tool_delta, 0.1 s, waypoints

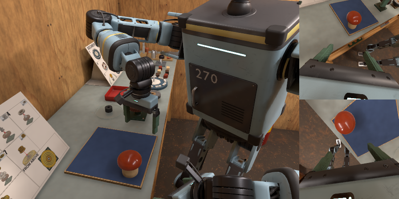R -28 450 621, 0 100 0, -83 0 56, 110. L 64 485 369, -42 70 58, 81 0 59, 95. Base. Camera 638, 0 49 87, 100 -1 0

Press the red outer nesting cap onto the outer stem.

done
